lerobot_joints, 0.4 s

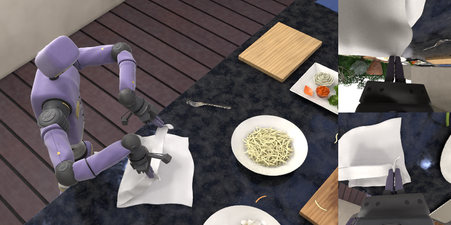R joints 104 76 -89 102 -94 88 35, 377 -324 147, 26 -4 -96, -15 -99 0, 2. L joints 106 1 -97 92 64 -78 -93, 413 -99 147, 61 -10 -79, 16 99 0, 2. Torso joints 402. Camera 503 -1168 1440, -3 66 -75, 100 -3 -6
{"right_j1.pos": 104.4, "right_j2.pos": 75.5, "right_j3.pos": -89.2, "right_j4.pos": 101.8, "right_j5.pos": -94.3, "right_j6.pos": 87.7, "right_j7.pos": 34.9, "right_grip.pos": 3, "left_j1.pos": 106.1, "left_j2.pos": 1.0, "left_j3.pos": -97.2, "left_j4.pos": 91.8, "left_j5.pos": 63.6, "left_j6.pos": -78.1, "left_j7.pos": -93.1, "left_grip.pos": 3, "t1.pos": 402.2}

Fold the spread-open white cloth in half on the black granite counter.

{"right_j1.pos": 99.5, "right_j2.pos": 67.9, "right_j3.pos": -96.0, "right_j4.pos": 89.1, "right_j5.pos": -96.5, "right_j6.pos": 75.6, "right_j7.pos": 31.1, "right_grip.pos": 0, "left_j1.pos": 98.3, "left_j2.pos": -2.5, "left_j3.pos": -104.3, "left_j4.pos": 81.2, "left_j5.pos": 51.0, "left_j6.pos": -68.6, "left_j7.pos": -92.1, "left_grip.pos": 6, "t1.pos": 402.2}
